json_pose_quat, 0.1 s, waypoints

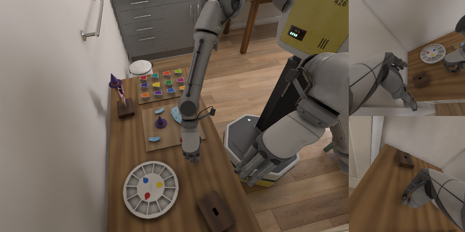R 675 52 21, -9 7 -99, 62 78 0, 1, tips 16 38 135, 18 63 136, 7 48 73, -11 45 64. L 631 239 278, 0 0 -100, -100 0 0, 104, tips 9 10 133, 25 -112 135, 6 -113 135, -11 -113 131. Camera 886 307 689, -29 -57 -77, -85 52 -7
{"right": {"position": [0.675, 0.052, 0.021], "rotation": [0.053, -0.330, -0.942, -0.020], "gripper": 0.001, "thumb": [0.016, 0.038, 0.135], "index": [0.018, 0.063, 0.136], "middle": [0.007, 0.048, 0.073], "ring": [-0.011, 0.045, 0.064]}, "left": {"position": [0.631, 0.239, 0.278], "rotation": [0.001, 0.707, -0.707, -0.001], "gripper": 0.104, "thumb": [0.009, 0.010, 0.133], "index": [0.025, -0.112, 0.135], "middle": [0.006, -0.113, 0.135], "ring": [-0.011, -0.113, 0.131]}}

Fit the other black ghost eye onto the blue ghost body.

{"right": {"position": [0.675, 0.053, 0.021], "rotation": [0.096, -0.330, -0.938, -0.038], "gripper": 0.000, "thumb": [0.017, 0.045, 0.133], "index": [0.018, 0.059, 0.134], "middle": [0.007, 0.047, 0.073]}, "left": {"position": [0.631, 0.240, 0.277], "rotation": [0.000, 0.707, -0.707, -0.001]}}
